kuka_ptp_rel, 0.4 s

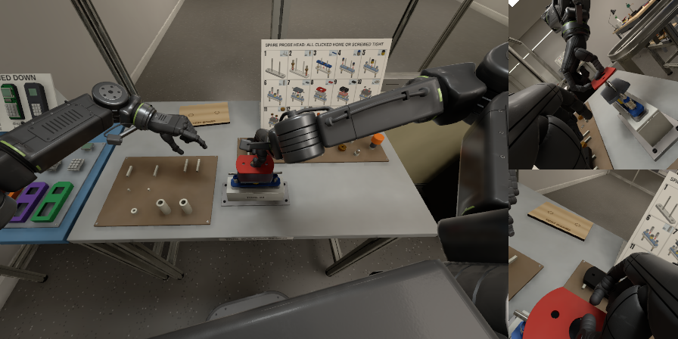R joints 105 48 -113 137 45 -69 118, 447 -92 138, 6 31 -95, 98 -18 0, 5, tips 14 25 91, 15 49 92, 5 36 55, -8 33 50, -17 32 46. L joints 78 34 -85 71 144 -74 -87, 518 61 133, -15 -40 -90, 32 84 -43, 46, tips 12 1 103, 13 -79 103, 5 -36 62, -8 -33 55, -18 -32 50. Torso joints 739. Base. Head -13 53. Camera 126 -17 534, 58 -14 -80, -23 -97 0

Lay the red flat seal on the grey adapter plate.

R: PTP_REL {A1 -0.69, A2 -0.18, A3 -0.33, A4 -0.26, A5 -0.79, A6 0.12, A7 -0.36}
R: GRIP(0.0)
L: GRIP(45.6)
